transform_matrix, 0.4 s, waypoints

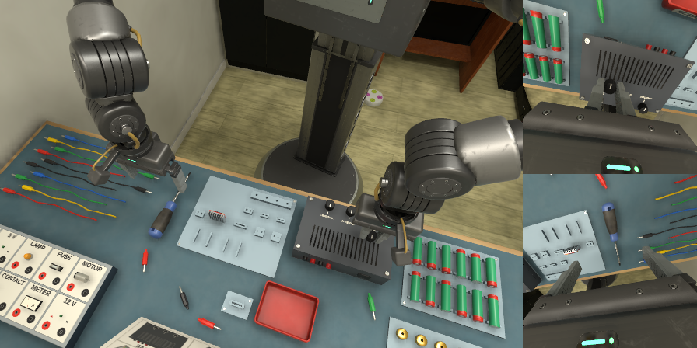R 606 -172 161, 0 0 -100, 20 -98 0, 110. L 472 281 109, -1 0 -100, 20 -98 0, 21. Base. Camera 777 200 719, -45 -28 -85, -50 86 -2
right matrix: 0.979 0.202 -0.001 0.606 0.202 -0.979 0.000 -0.172 -0.001 0.000 -1.000 0.161; gripper: 0.110
left matrix: 0.980 0.197 -0.006 0.472 0.197 -0.980 0.000 0.281 -0.006 -0.001 -1.000 0.109; gripper: 0.021
base: 0.000 0.000 0.000

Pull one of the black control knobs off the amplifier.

right matrix: 0.979 0.202 -0.001 0.606 0.202 -0.979 0.000 -0.172 0.000 0.000 -1.000 0.162
left matrix: 0.980 0.197 -0.002 0.573 0.197 -0.980 0.000 0.291 -0.002 0.000 -1.000 0.098; gripper: 0.000
